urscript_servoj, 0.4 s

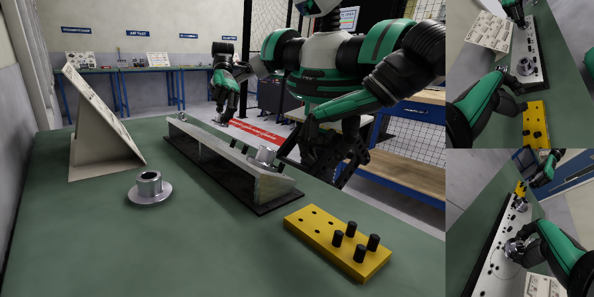R joints 53 38 -39 123 64 -80 -24, 456 -44 124, 32 -2 -95, 17 98 4, 27, tips 15 25 124, 24 65 125, 7 68 125, -10 43 56, -22 42 51. L joints 57 81 -42 106 112 -68 -52, 470 311 123, 11 1 -99, -36 93 -3, 21, tips 15 -29 125, 24 -64 125, 7 -65 125, -10 -40 66, -22 -39 59. Torso joints 231. Base. Camera 849 532 307, -52 -76 -38, -83 56 1
servoj([0.9201, 0.6630, -0.6779, 2.1554, 1.1253, -1.3887, -0.4104]) # right
rq_move(184) # right
set_thumb([0.015, 0.025, 0.124]) # right
set_index([0.024, 0.065, 0.125]) # right
set_middle([0.007, 0.068, 0.125]) # right
set_ring([-0.010, 0.043, 0.056]) # right
set_little([-0.022, 0.042, 0.051]) # right
servoj([0.9894, 1.4172, -0.7367, 1.8535, 1.9468, -1.1875, -0.9033]) # left
rq_move(200) # left
set_thumb([0.015, -0.029, 0.125]) # left
set_index([0.024, -0.064, 0.125]) # left
set_middle([0.007, -0.065, 0.125]) # left
set_ring([-0.010, -0.040, 0.066]) # left
set_little([-0.022, -0.039, 0.059]) # left
set_torso([0.231])
set_base([0.000, 0.000, 0.0000])

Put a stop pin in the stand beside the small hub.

servoj([1.0160, 0.4421, -0.8505, 2.0529, 0.9271, -1.3584, -0.3749]) # right
rq_move(222) # right
set_thumb([0.017, 0.041, 0.120]) # right
set_index([0.023, 0.056, 0.122]) # right
set_middle([0.006, 0.062, 0.123]) # right
set_little([-0.022, 0.041, 0.051]) # right
servoj([0.9908, 1.3931, -0.8143, 1.5831, 1.9990, -1.2488, -1.0498]) # left
rq_move(199) # left
set_base([0.000, 0.000, -0.0003])
